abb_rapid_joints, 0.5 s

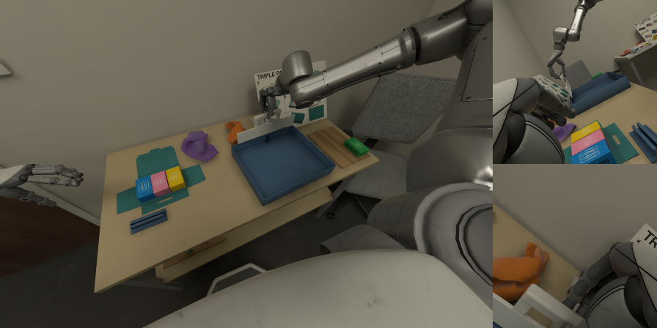R joints 104 79 -122 121 51 -39 78, 647 -317 192, 0 -3 -100, 99 11 0, 11, tips 16 36 134, 25 63 135, 6 63 135, -11 63 131. L joints 32 71 -21 80 141 -89 -72, 546 401 152, -12 -50 -86, -10 86 -49, 104, tips 9 10 133, 25 -112 135, 6 -112 136, -11 -113 131. Torso joints 675. Base. Camera 126 -26 588, 59 -23 -78, -36 -93 0
T_ROB_R: MoveAbsJ [104.5,79.5,-121.7,120.8,51.2,-38.9,77.9], vmax, fine, tool0;
T_ROB_R: g_MoveTo 11.1;
T_ROB_R: Set_thumb [16.1,35.5,133.7];
T_ROB_R: Set_index [25.3,62.7,135.1];
T_ROB_R: Set_middle [6.0,63.0,134.5];
T_ROB_R: Set_ring [-11.4,63.1,131.1];
T_ROB_L: MoveAbsJ [32.2,70.7,-21.4,80.0,141.1,-88.7,-72.0], vmax, fine, tool0;
T_ROB_L: g_MoveTo 103.7;
T_ROB_L: Set_thumb [8.7,10.2,132.9];
T_ROB_L: Set_index [24.8,-112.4,134.9];
T_ROB_L: Set_middle [6.4,-112.3,135.8];
T_ROB_L: Set_ring [-11.4,-113.2,131.3];
Set_torso [675.2];
Set_base [0.0,0.0,0.0];

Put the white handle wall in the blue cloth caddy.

T_ROB_R: MoveAbsJ [94.7,77.4,-119.5,117.6,41.1,-35.6,84.3], vmax, fine, tool0;
T_ROB_R: g_MoveTo 0.0;
T_ROB_R: Set_thumb [15.1,52.0,128.7];
T_ROB_R: Set_index [23.6,54.3,132.4];
T_ROB_R: Set_middle [6.0,58.0,132.5];
T_ROB_R: Set_ring [-11.4,61.8,131.0];
T_ROB_L: MoveAbsJ [32.1,70.7,-21.4,80.0,141.1,-88.7,-72.1], vmax, fine, tool0;
T_ROB_L: Set_thumb [9.3,9.7,133.5];
T_ROB_L: Set_index [24.9,-112.5,134.8];
T_ROB_L: Set_middle [6.4,-112.0,135.1];
Set_base [0.1,-0.1,0.0];
